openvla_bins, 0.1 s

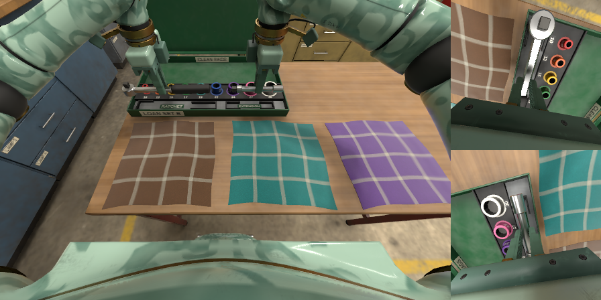R 96 -186 437, 0 50 87, 1 87 -50, 15. L -183 -182 435, 0 49 87, -2 -87 49, 16. Base. Head 0 60. Camera 382, 0 -50 -87

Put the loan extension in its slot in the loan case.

126 131 133 128 128 128 1 130 131 133 128 128 130 1 128 128 128 128 128
